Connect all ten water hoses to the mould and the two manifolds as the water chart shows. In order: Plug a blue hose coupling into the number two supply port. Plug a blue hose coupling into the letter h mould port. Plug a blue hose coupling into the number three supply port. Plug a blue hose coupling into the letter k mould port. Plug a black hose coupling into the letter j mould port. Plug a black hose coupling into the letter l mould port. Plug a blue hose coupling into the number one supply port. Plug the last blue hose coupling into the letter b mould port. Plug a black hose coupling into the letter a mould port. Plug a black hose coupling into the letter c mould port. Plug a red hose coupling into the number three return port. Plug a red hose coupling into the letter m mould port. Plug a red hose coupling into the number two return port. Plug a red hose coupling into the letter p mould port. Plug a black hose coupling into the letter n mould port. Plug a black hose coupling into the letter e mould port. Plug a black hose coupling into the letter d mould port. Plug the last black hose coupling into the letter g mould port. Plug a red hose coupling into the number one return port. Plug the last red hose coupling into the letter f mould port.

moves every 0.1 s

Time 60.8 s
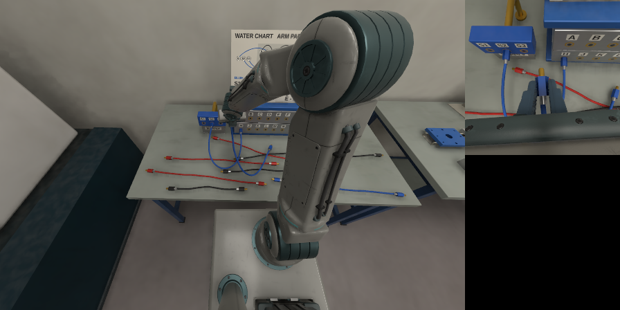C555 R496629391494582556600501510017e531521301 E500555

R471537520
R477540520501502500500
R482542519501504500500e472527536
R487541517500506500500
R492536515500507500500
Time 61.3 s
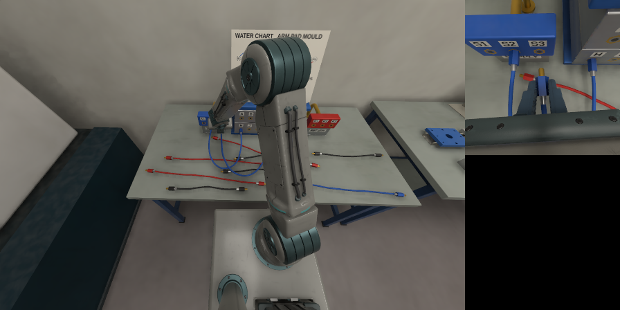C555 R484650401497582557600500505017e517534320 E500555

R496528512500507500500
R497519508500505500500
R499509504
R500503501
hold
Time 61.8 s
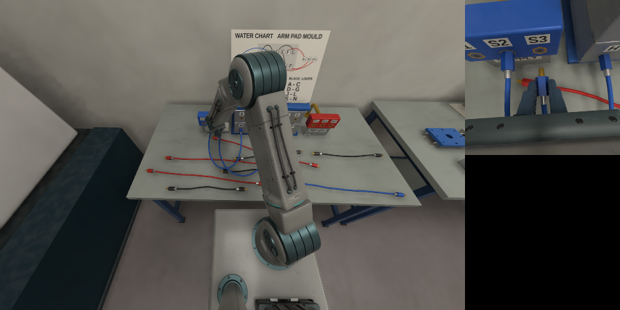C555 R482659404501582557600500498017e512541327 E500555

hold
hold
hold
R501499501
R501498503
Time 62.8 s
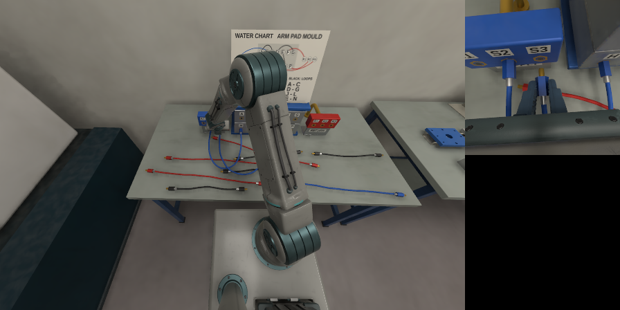C555 R482658408501582558600500498017e513541328 E500555

R501500505
R501500506
R501500506
R501500505
R500500504
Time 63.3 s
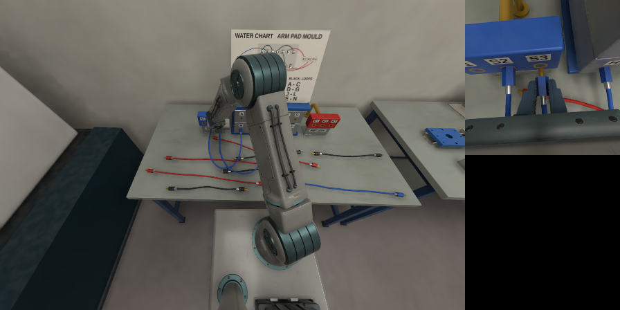C555 R483658410501582558600500498017e513543329 E500555

R500499504
R500499503
R500500503
R500500504
R500500504
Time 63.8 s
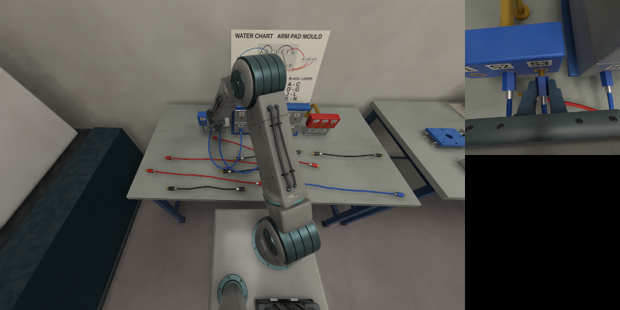C555 R483658412501582558600500498017e513543330 E500555

R501500505
R501501506
R501501507
R501501507
R501501507
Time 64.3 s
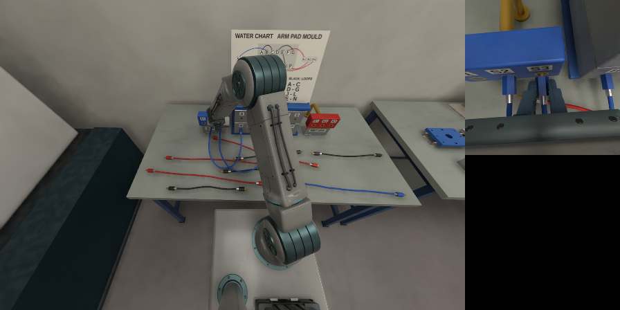C555 R483658414501582557600500498017e514544332 E500555

R501501508
R501501510
R501501511
R501501511
hold
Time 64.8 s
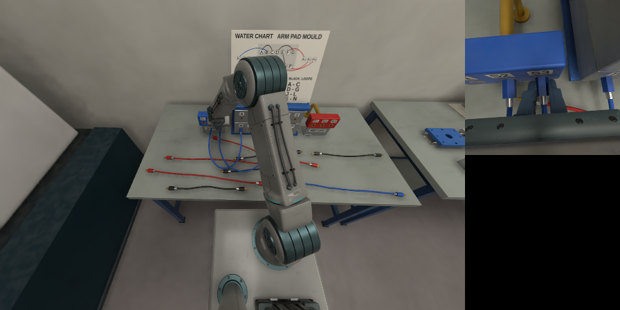C555 R483658416501582557600500498017e515545333 E500555

hold
R501501504
R501501500
R501501497
R501501495
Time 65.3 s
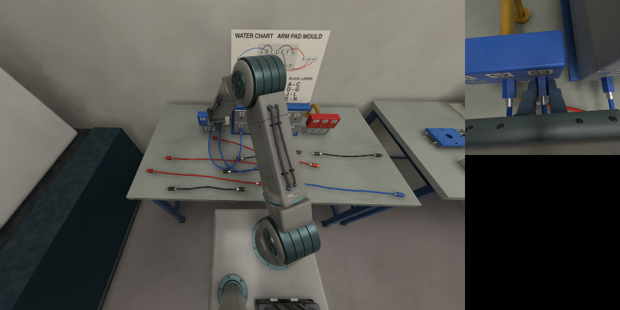C555 R483658414500582558600501498017e514544331 E500555

hold
hold
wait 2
R501501495
hold
hold
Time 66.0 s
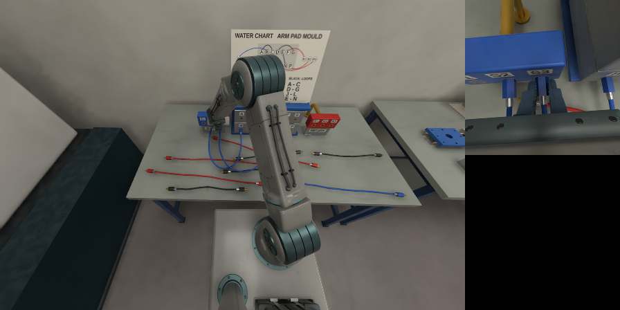C555 R482658414501581558600501498017e513544330 E500555

R501500497499501500514
R501500498499501500513
hold
hold
hold
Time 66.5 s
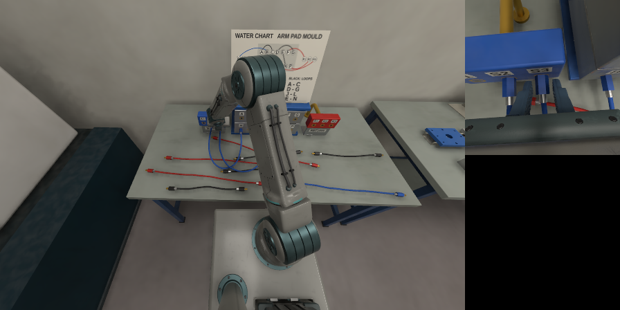C555 R483658414501582558600501497030e513544331 E500555

hold
hold
R500492495500500500506
R500483488
R501472480
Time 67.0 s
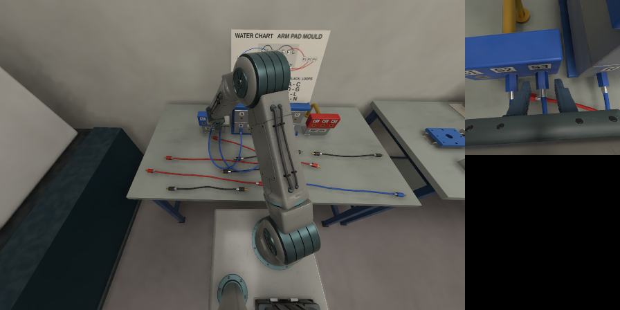C555 R483653411501582558600501497036e514541328 E500555

R505468476
R520475477500501500500
R535486481499503500500
R544493486499504499500
R546495490500503499500
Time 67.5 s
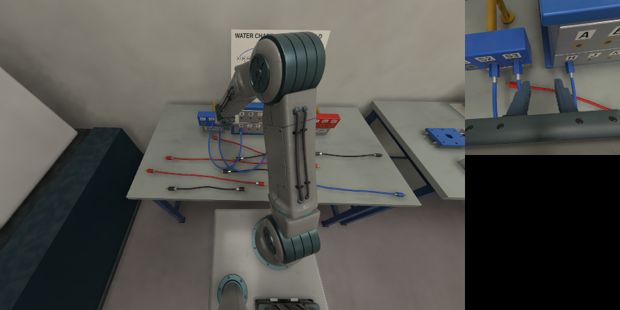C555 R497644401504582557600500494036e521530316 E500555

R547496491500503500500
R547497492500504500500
R548500493500505500500
R548504494500505500500
R548507495500505500500
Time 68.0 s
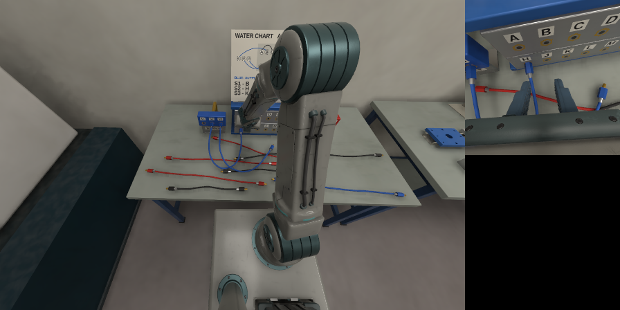C555 R522644397508582557599500486036e529526311 E500555

R548509495499506500500
R547512495499506500500
R546515495500506500500
R544520497500505500500
R540525498500505500500
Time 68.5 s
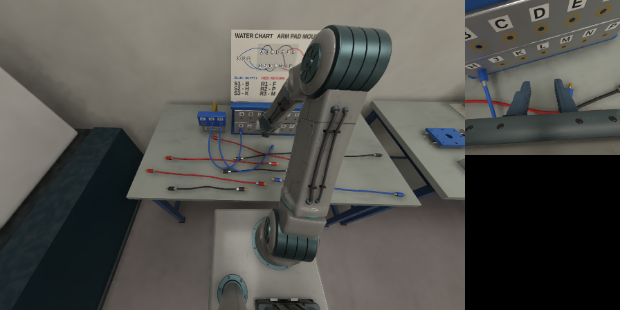C555 R546652395513582556597500477036e542528315 E500555

R530529498500504500500
R521529499
R513524500500502500500
R509518501
R505510500
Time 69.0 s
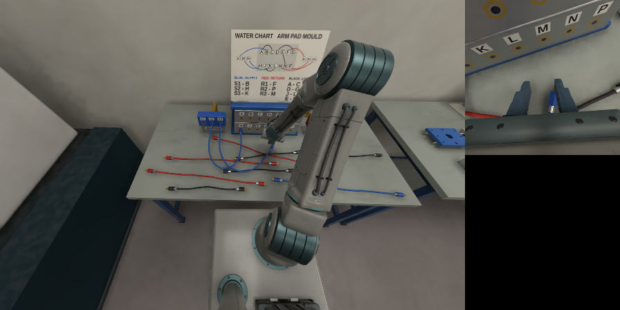C555 R554663395515582555596501472036e556537324 E500555

hold
hold
hold
R500501497500503500503
R501503493499507500500e488499503
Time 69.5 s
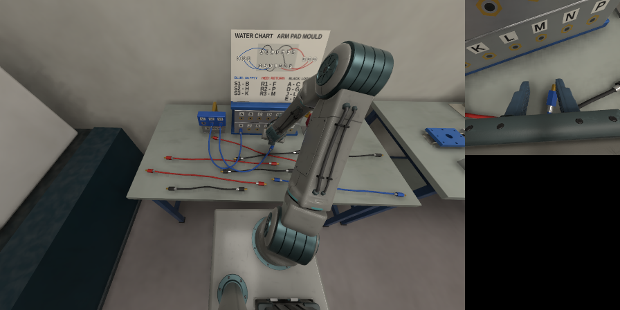C555 R555664394516582555596500471039e557537325 E500555

R502507489498512500495
R502510487497515501500
R503516487497515501500
R503519490498513501500
R502520494499508501500
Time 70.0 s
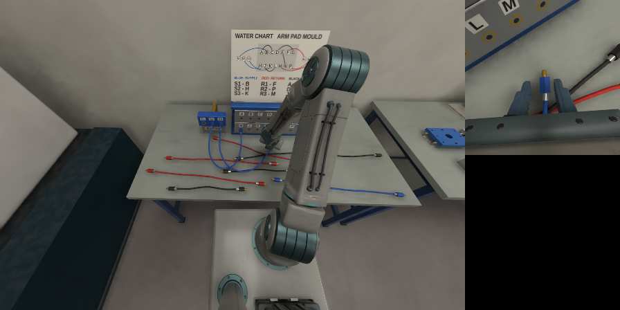C555 R556672388527585546585500448034e551540330 E500555

R501519498
R501515501
R501510502
R500505501
hold
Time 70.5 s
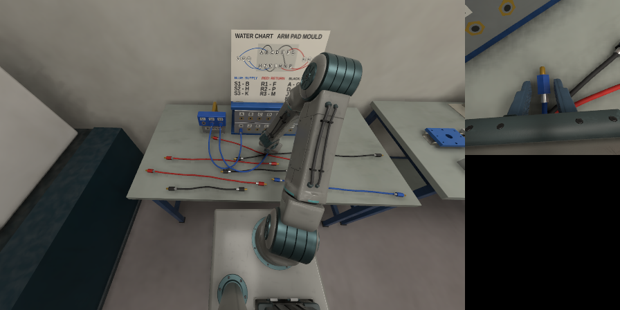C555 R557678389527585545585501447034e554546335 E500555

hold
R501500500500500500466
hold
hold
hold
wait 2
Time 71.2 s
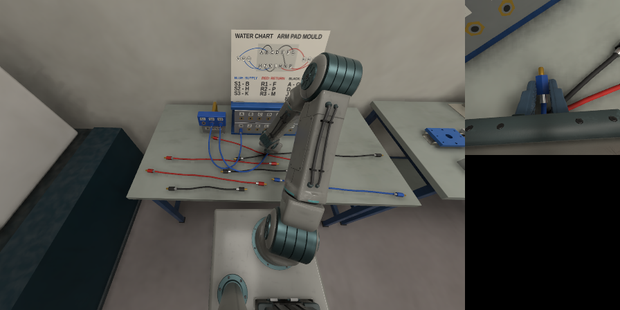C555 R557678389527585545585501447019e554546335 E500555

R498494501500498499500
R495488502500496499500
R491482504501493499500e492487488
R487480507502490500500
R484483509502487499500
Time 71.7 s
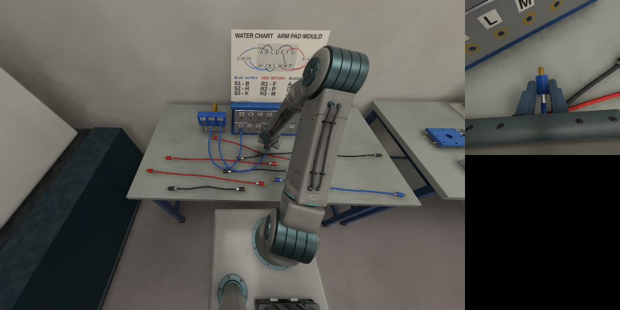C555 R553670391523584550591500458019e552541330 E500555

R482489510502486499500
R482494511502485500500
R482497512501485500500
R482498512501485500500
R481498513501486500500e511505503
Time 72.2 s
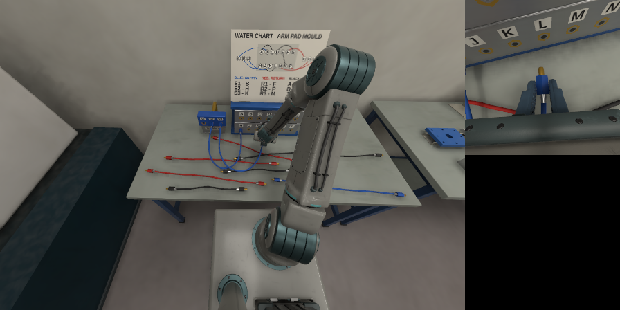C555 R543668397510582556599500484019e554540329 E500555

R483501514501488500500
R486505515500490500500
R489507512500492501500
R493505508500495501500
R498503503
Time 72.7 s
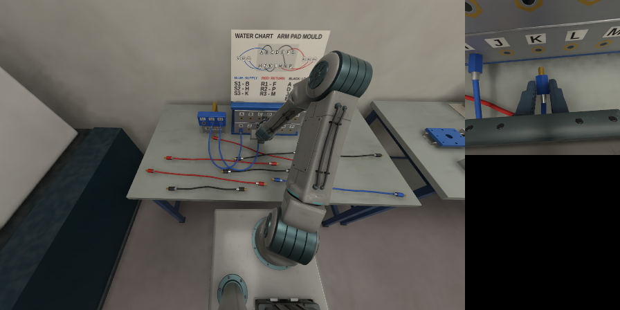C555 R537670402501582557600501498019e557544333 E500555

hold
hold
hold
R500499500
R499499502
R499498505500500499500
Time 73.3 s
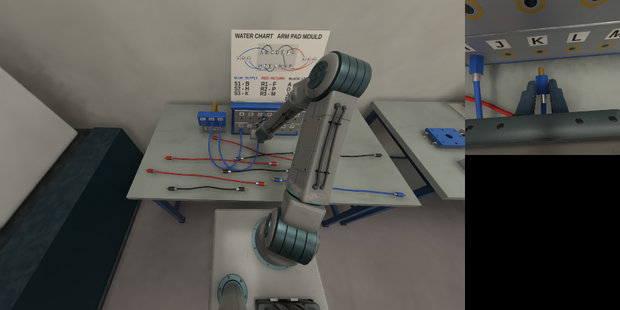C555 R537670403501582557600501498019e557545333 E500555

R500498506
R500497506
R500497505
R500498506
R500500506
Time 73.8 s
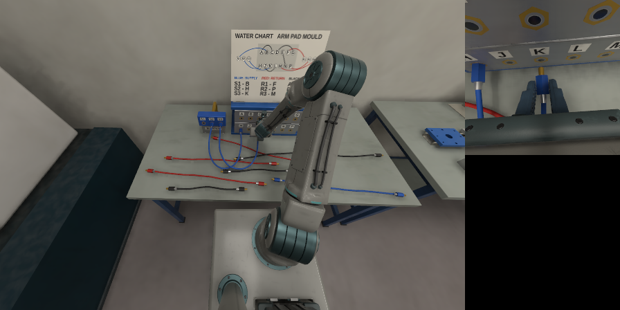C555 R537669406501582557600500498019e555545333 E500555

R500501506
R501500506
R501500505
R500500504
R500500504
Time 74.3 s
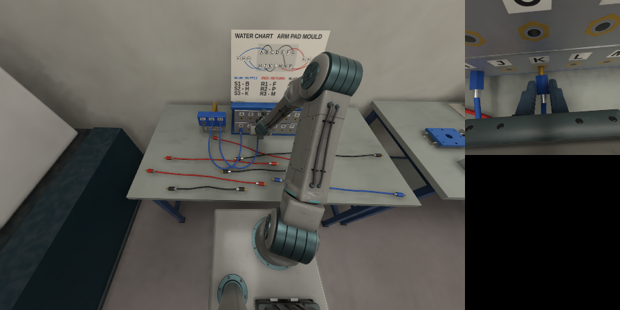C555 R537669409501582557600500498019e554545334 E500555

R500499504
R500499505
R500499506
R500499507
R500499509
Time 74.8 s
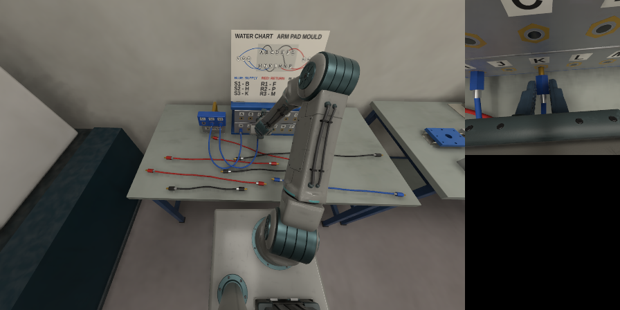C555 R537669410501583556600500498019e553545335 E500555

R500499511
R501499513
R501499515
R500501502500500500500
R500500502502500500500
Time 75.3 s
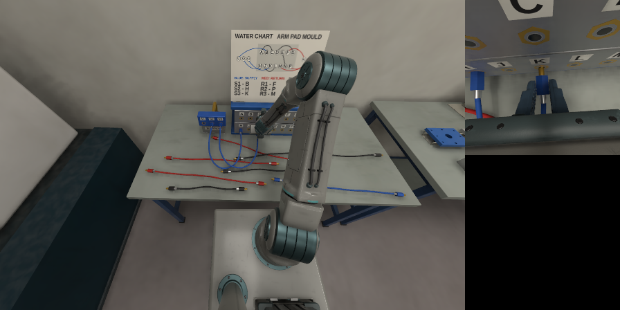C555 R537669409501584555600500498019e551545334 E500555

hold
hold
hold
hold
hold
R501498500502500500500
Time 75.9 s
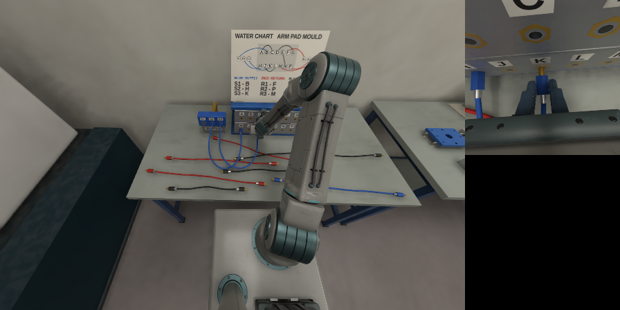C555 R537670409501583556600500498019e553545335 E500555

R501498499
R501499498
R501500498
hold
hold
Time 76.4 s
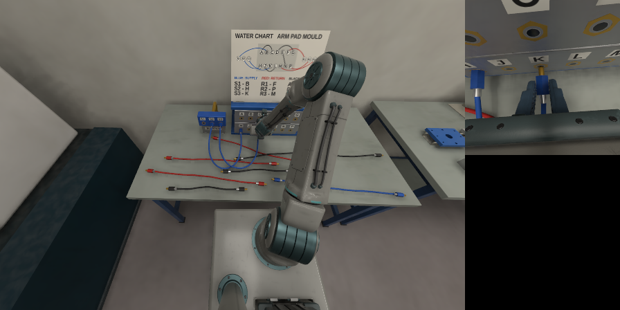C555 R538669409501582557600500498019e555545334 E500555

hold
hold
R500499501
R500499502
R499500502
R500500502
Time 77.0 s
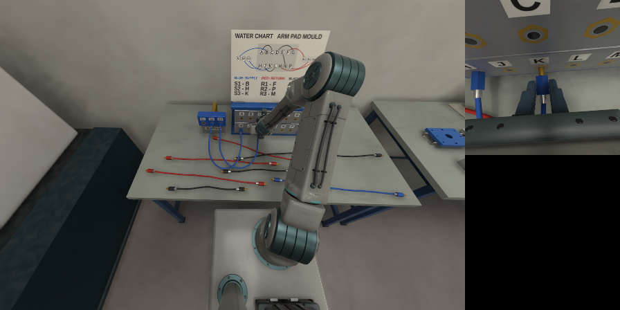C555 R537669409501582557600500498019e555545334 E500555

R500500503
R501500504
R500500505
R500500506
R500500506
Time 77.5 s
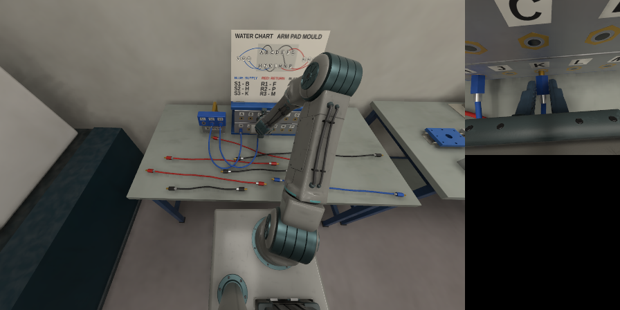C555 R537669411501582557600500498019e554546335 E500555

R500500506
R500500507
R500500509
R500500510
R500500511
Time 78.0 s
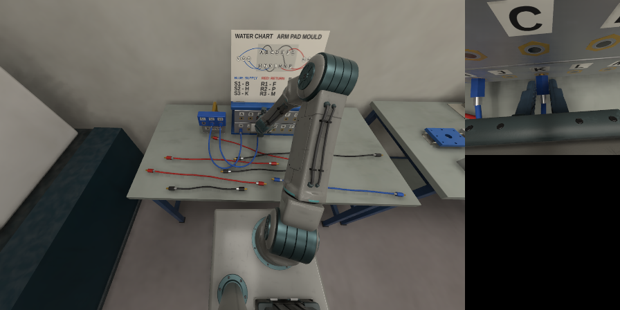C555 R537669413501583556600500498019e553546336 E500555

R500500511
R500500511
R500500512
R500499513
R500501502500500500500
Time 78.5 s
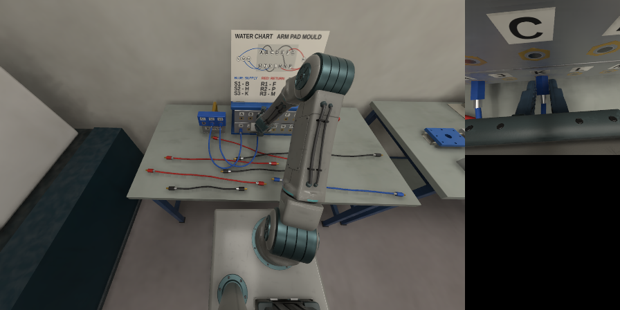C555 R537669414501583555600501498019e551546337 E500555

R500501502501500500500
hold
R500501502501500500500
hold
hold
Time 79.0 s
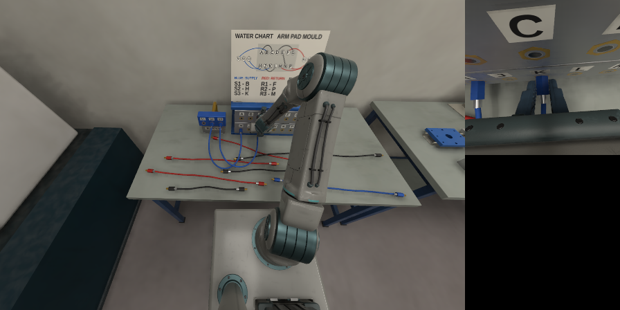C555 R537669413501583556600500498019e552546336 E500555

R500500503502500500500
R500499502
R500499501
R500499500
R500499499
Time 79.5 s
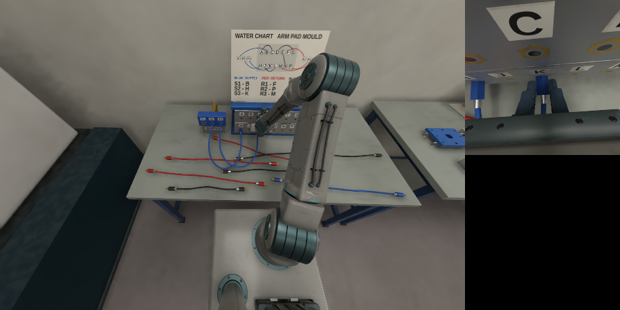C555 R537669413501582557600501498019e554546335 E500555

hold
hold
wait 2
R499499498
R499499497
hold
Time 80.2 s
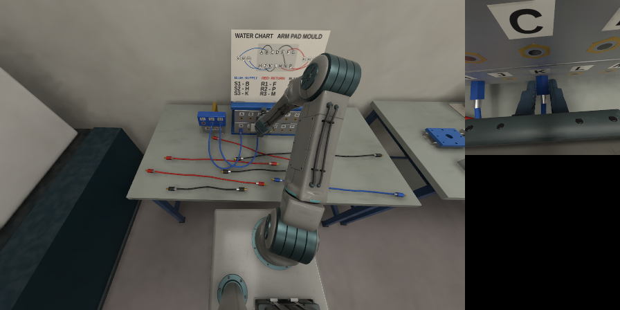C555 R537669412501582558600500498019e554546335 E500555

hold
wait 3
R499499499500500500514
R499499500500500500511
R500499501
hold
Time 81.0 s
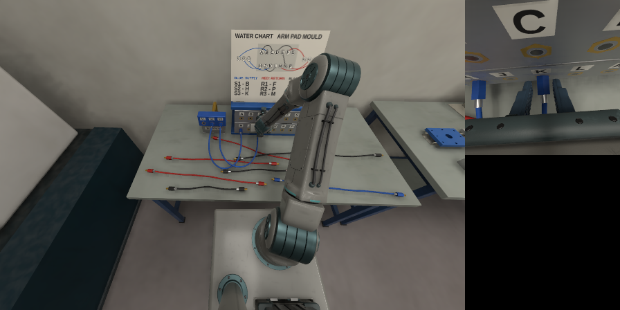C555 R537669413501582558600500498030e554546335 E500555

hold
hold
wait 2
R499492495500500500506
R499483489
R500472480
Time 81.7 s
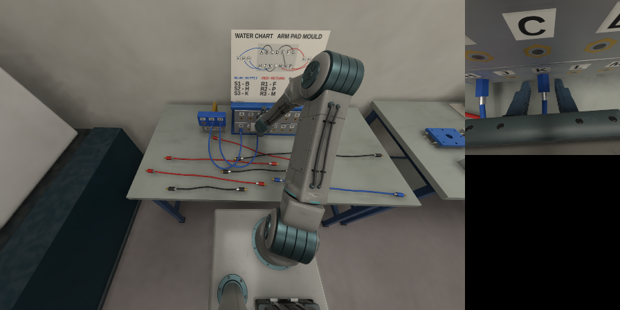C555 R537665411501582558600500497036e554543332 E500555

R501468473500501500500
R507472469500506500500e486471468
R512480470499512500500
R514488475499515500500
R515492479500517500500
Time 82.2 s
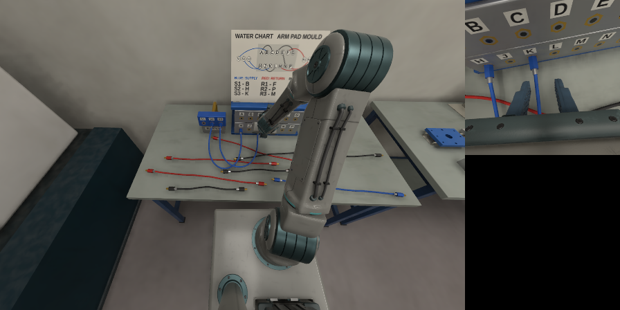C555 R541653397509582557599501484036e547531318 E500555

R517494482500517499500
R516495483500517499500
R516497483499517500500
R517497483500517500500
R516498481500517500500
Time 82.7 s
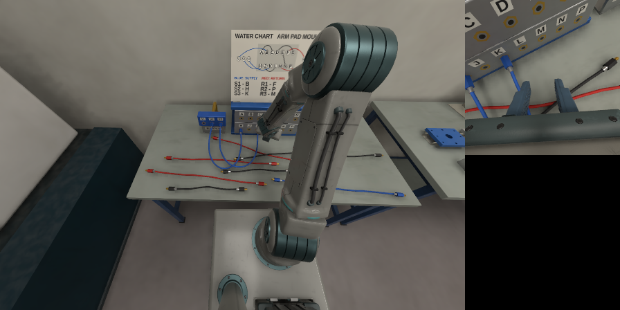C555 R549651387526582551589500454036e542527313 E500555

R515499479500517500500
R515500478500517500500
R515502478500517499500
R515503479499517500500
R515504480499517500500
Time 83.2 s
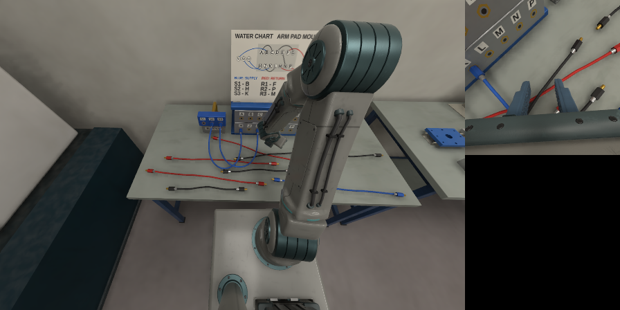C555 R557651376540582541571500430036e541526311 E500555

R516505480500517500500
R516507480500517500500
R515507480500517500500
R515508480500517499500
R514508480500517500500
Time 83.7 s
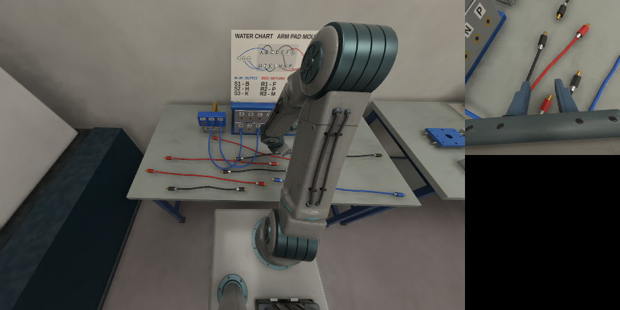C555 R565654366551582527546500411036e541527313 E500555

R513509481500517500500
R514511481500517500500
R514513481500516500500
R513518483500515500500
R511523486499513500500
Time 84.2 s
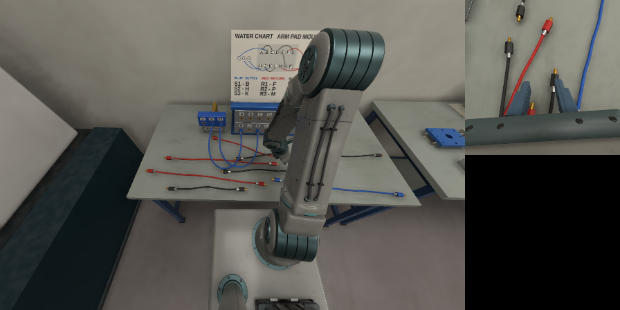C555 R572661356557582511518501402036e543531319 E500555

R508522491499510500500
R505516494500507500500
R502508496
hold
R500500500500500500500
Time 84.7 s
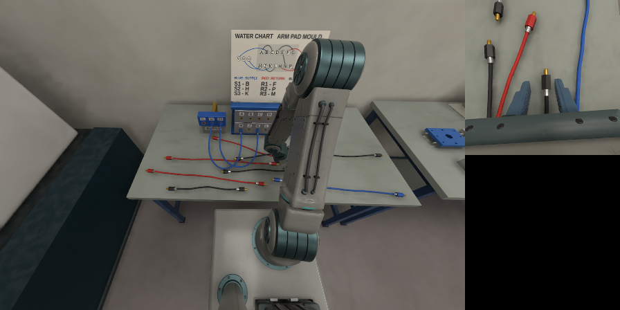C555 R575668353557582504507500400036e544536326 E500555

hold
R501501500500500500503
R502504499500501500500
R504509498500503500495
R506515497500504500500
R508520497500504500500
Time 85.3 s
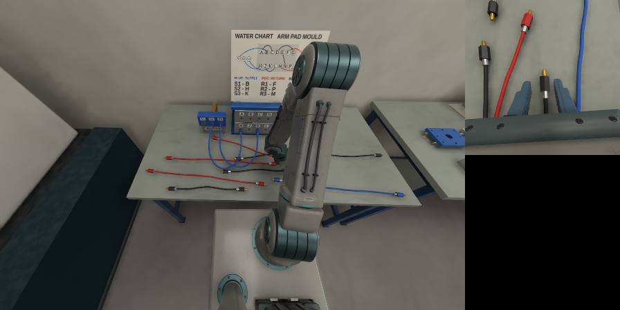C555 R576672352558582502504500400034e545538329 E500555

R507521498
R505519498e511516515
R502517496498499500500e538517509
R501511498499500500500e567519500
R502503502501500500500e561515493
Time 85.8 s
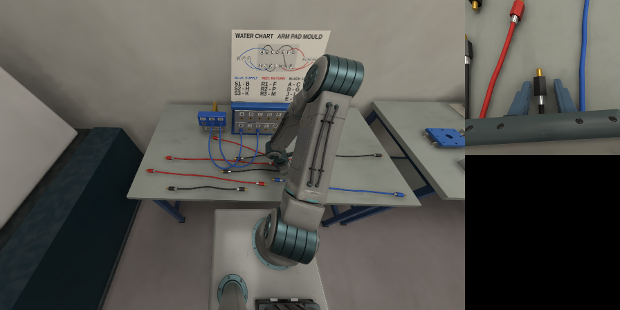C555 R578680351558582500502499400034e560547334 E500555

R502500503502500500500
hold
hold
hold
R500499500500500500466
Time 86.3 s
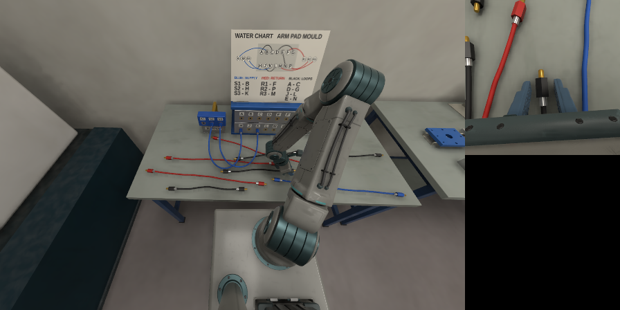C555 R579680352558582501502500400034e567549333 E500555

hold
hold
hold
hold
hold
R502489501
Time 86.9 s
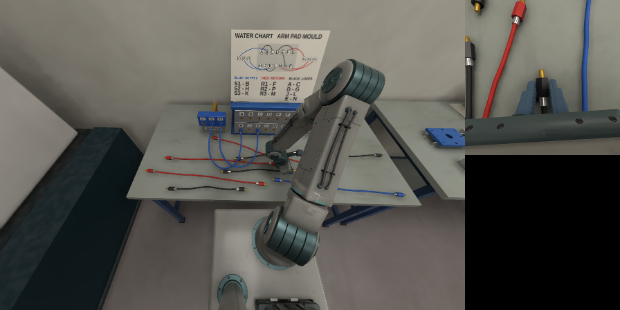C555 R579680352558582501502500400019e567549333 E500555

R505477503
R508462504500499501500e498469469
R511454505500498501500
R516450505500498500500
R518452505500498500500
